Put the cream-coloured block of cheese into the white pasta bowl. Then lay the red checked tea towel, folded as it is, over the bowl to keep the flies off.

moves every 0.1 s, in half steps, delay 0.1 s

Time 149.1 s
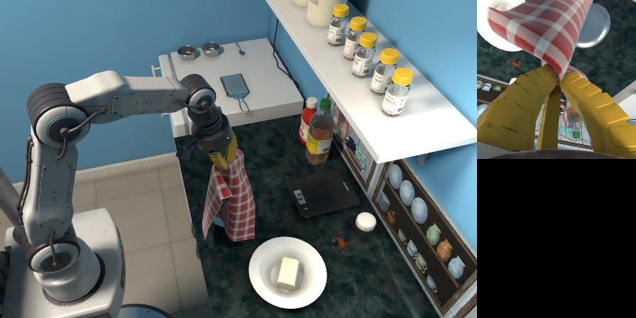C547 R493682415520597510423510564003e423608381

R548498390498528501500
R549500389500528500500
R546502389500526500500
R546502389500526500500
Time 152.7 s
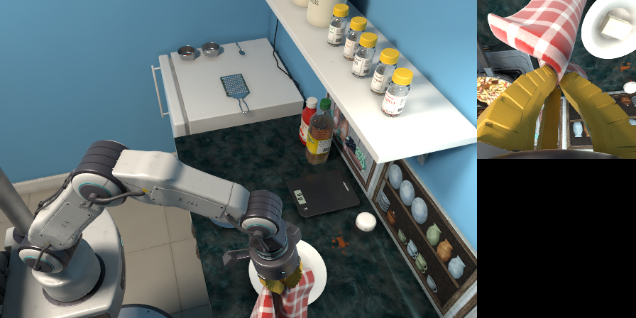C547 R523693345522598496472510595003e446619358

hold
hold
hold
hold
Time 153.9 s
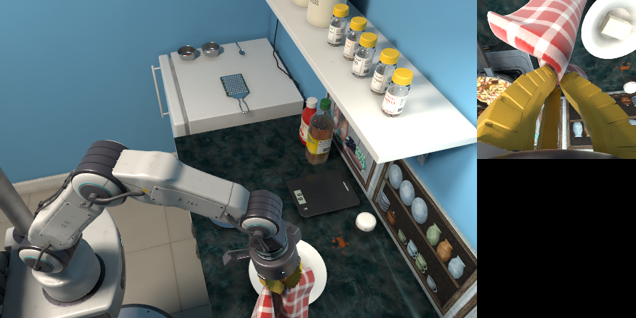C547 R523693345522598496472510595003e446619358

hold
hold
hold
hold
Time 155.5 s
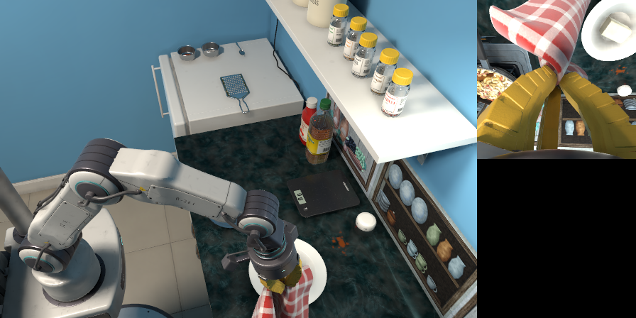C547 R523693345525597495459515590003e444618359

R499496498492474494500
R500496500491474492500
R500496500491474492500
R500496500490476495500
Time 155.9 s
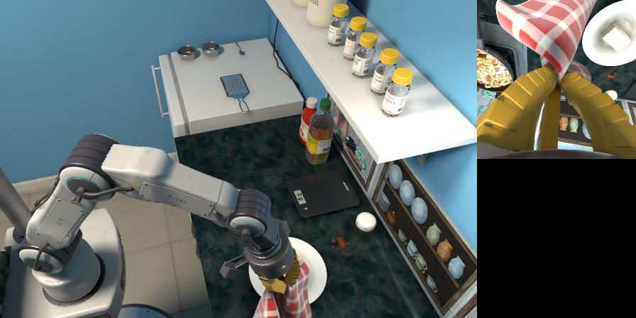C547 R523692345531595494444523579003e441616359

R502496499492478497500
R502498499493484495500
R499498498495490497500
R499498498497494500500
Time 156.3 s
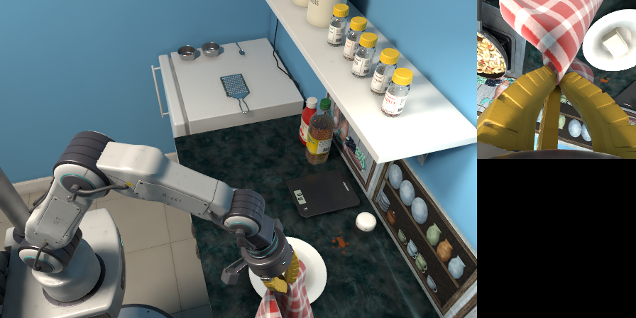C547 R523692345535594494435529570003e439615359

hold
R502500499500500500500
R500500500
hold
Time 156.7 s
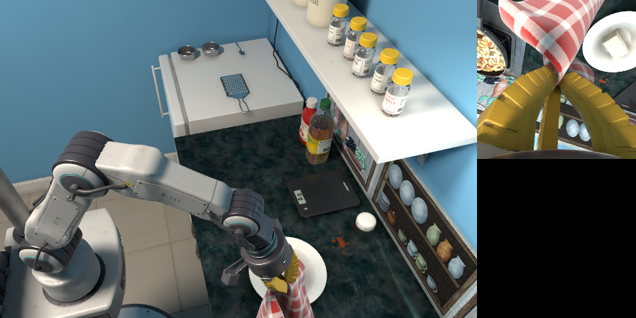C547 R523692344535594494434529569003e439615359

hold
hold
hold
hold
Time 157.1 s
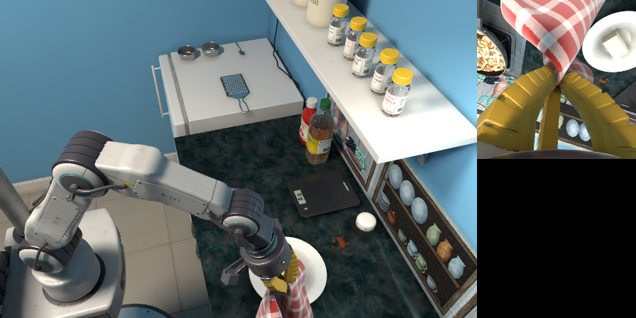C547 R523692345535594494434529570003e439615359

hold
hold
hold
hold
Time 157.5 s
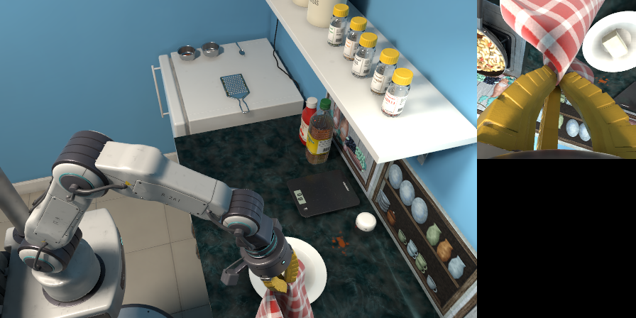C547 R523692345535594494434529570003e439615359

hold
hold
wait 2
R502520509503504503500
R506540519507510505500
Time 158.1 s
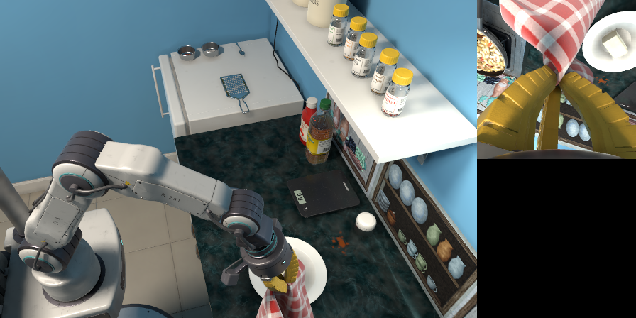C547 R523693345534594494435528570003e440615359

R510558533509518508500
R512562545513526509500
R513558552515530511500
R514550556513534509500
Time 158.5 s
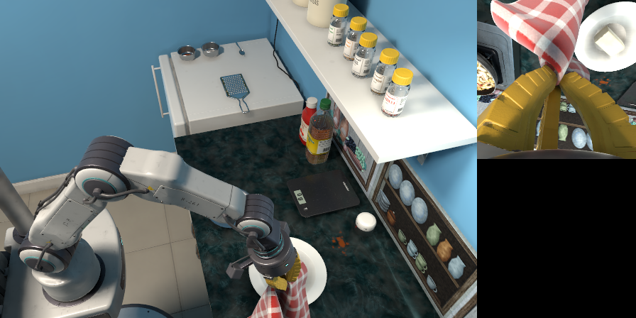C547 R525706354526596497447517583003e448621362

R516544558514536507500
R514544559512536505500
R517542562511536504500
R517542562511536504500
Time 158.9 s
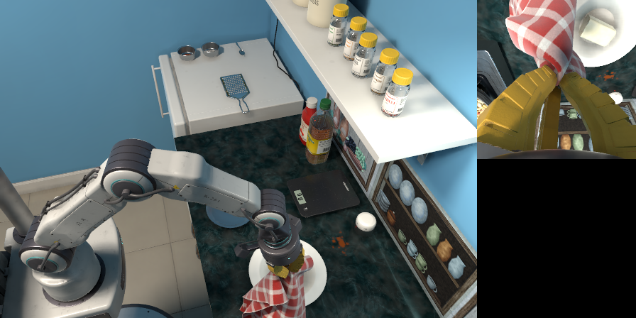C547 R529715366522598500471507595003e456627367

R517542562511538501500
R515542564511538501500
R517542565511538501500
R518544567511536501500
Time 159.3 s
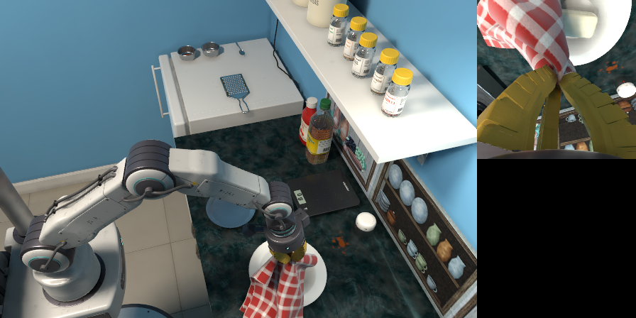C547 R533725380520598502498498600003e461634373

R520548570510536499500
R520550572511538498500
R519552574513538497500
R519552574512536495500
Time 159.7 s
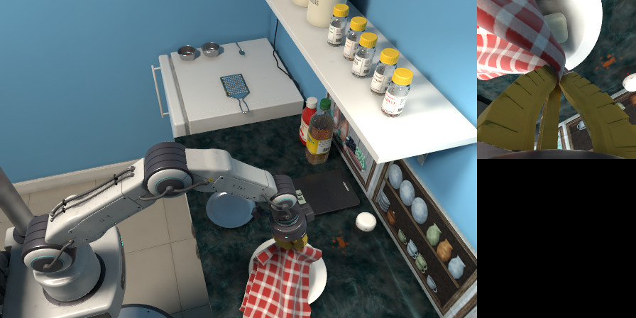C547 R537736395522598504526490596003e467644381

R519554571513534497500
R518556569513530497500
R517560565510522496500
R515564561509514498500
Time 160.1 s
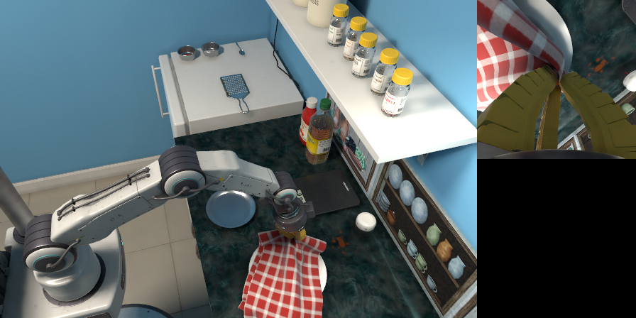C547 R541748410525597507546482587003e471656389

R513564552506508498500
R513558542
R508542530
R503528519502500499500
